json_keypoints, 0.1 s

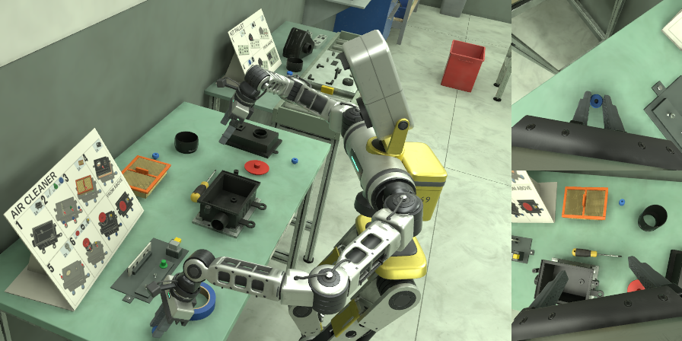R 457 -274 220, 40 -4 -91, -9 -100 0, 110. L 636 338 24, 44 10 -89, 22 -97 0, 22. Base. Camera 605 1194 1075, -15 -82 -56, -99 10 11
{"right": {"points": [408.4, -269.3, 329.9, 462.7, -209.1, 220.1, 450.9, -338.6, 220.3]}, "left": {"points": [582.3, 325.8, 131.2, 640.2, 317.4, 24.3, 630.8, 358.5, 24.3]}, "base": [0.0, 0.0, 0.000]}

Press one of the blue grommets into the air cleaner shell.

{"right": {"points": [408.2, -268.9, 330.1, 462.5, -208.8, 220.3, 450.7, -338.2, 220.5]}, "left": {"points": [582.2, 325.6, 131.1, 637.8, 328.0, 24.3, 633.3, 347.5, 24.3]}, "base": [-0.1, 0.0, 0.000]}
